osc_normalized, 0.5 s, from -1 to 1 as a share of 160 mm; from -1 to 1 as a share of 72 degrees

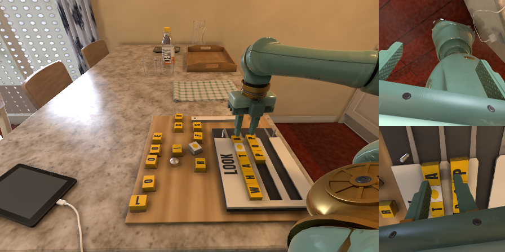R 343 -482 75, 1 0 -100, -60 -80 -1, 34. L 319 189 315, 0 0 -100, 0 -100 0, 110. Base. Head -45 36. Camera 153 -62 406, 57 -57 -59, -71 -71 0

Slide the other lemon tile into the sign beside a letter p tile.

[0.352, 0.552, -0.083, -0.002, 0.001, 0.343, 0.38, 0.000, 0.000, 0.000, 0.000, 0.000, 0.000, -1.00, 0.000, 0.000, 0.000, 0.000, 0.000]
